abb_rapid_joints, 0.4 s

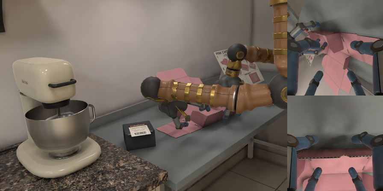R joints -83 -21 35 118 3 -92 13, 411 -45 914, 21 2 -98, 77 61 18, 121, tips 0 -70 179, 70 0 179, 0 71 179, -70 0 179. L joints 6 -11 16 106 61 -102 -82, 459 173 976, 16 -83 -54, -27 49 -83, 110, tips 0 65 179, 65 0 178, 0 -64 179, -64 0 179. Torso joints 605. Base. Camera -216 995 1351, 73 -63 -27, -67 -74 -8
T_ROB_R: MoveAbsJ [-83.1,-21.0,35.3,118.4,3.4,-92.1,13.0], vmax, fine, tool0;
T_ROB_R: g_MoveTo 121.1;
T_ROB_R: Set_thumb [0.0,-70.0,179.1];
T_ROB_R: Set_index [69.7,-0.1,178.8];
T_ROB_R: Set_middle [0.2,70.7,179.1];
T_ROB_R: Set_ring [-70.1,0.1,179.0];
T_ROB_L: MoveAbsJ [6.5,-11.3,16.4,105.7,60.6,-102.3,-82.3], vmax, fine, tool0;
T_ROB_L: g_MoveTo 110.0;
T_ROB_L: Set_thumb [0.0,65.5,178.7];
T_ROB_L: Set_index [64.8,0.1,178.5];
T_ROB_L: Set_middle [0.1,-64.1,178.8];
T_ROB_L: Set_ring [-64.2,0.1,178.7];
Set_torso [605.5];
Set_base [0.0,0.0,0.0];

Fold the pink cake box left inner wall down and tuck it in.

T_ROB_R: MoveAbsJ [-82.5,-30.0,26.2,122.1,-4.5,-76.3,21.8], vmax, fine, tool0;
T_ROB_R: g_MoveTo 106.0;
T_ROB_R: Set_thumb [0.0,-61.5,179.1];
T_ROB_R: Set_index [61.7,-0.1,178.8];
T_ROB_R: Set_middle [0.2,62.7,179.1];
T_ROB_R: Set_ring [-62.1,0.2,178.9];
T_ROB_L: MoveAbsJ [8.4,-13.5,18.5,107.8,67.4,-103.5,-90.9], vmax, fine, tool0;
T_ROB_L: g_MoveTo 163.5;
T_ROB_L: Set_thumb [0.0,93.1,178.8];
T_ROB_L: Set_index [95.1,0.1,178.7];
T_ROB_L: Set_middle [0.1,-94.6,179.0];
T_ROB_L: Set_ring [-94.6,0.1,178.9];
